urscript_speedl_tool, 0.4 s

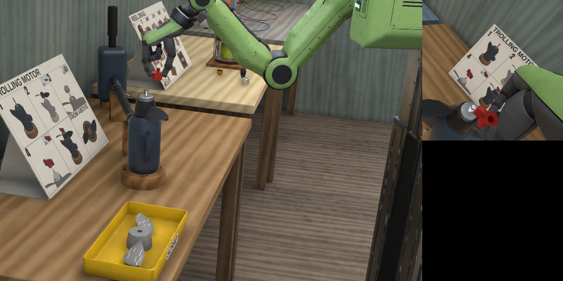R -112 426 1592, 0 100 0, -99 0 -10, 11, tips 15 28 124, 15 64 126, 7 45 63, -10 43 56. Base. Camera 726, 2 36 93, 100 -7 0

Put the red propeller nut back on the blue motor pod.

speedl(in_tool([0.041, 0.054, 0.037, 0.00, 0.00, -0.12]), a=5)
rq_move(255)
set_thumb([0.000, 0.000, 0.000])
set_index([0.000, 0.000, 0.000])
set_middle([0.000, 0.000, 0.000])
set_ring([0.000, 0.000, 0.000])
set_base([0.000, 0.000, 0.000])
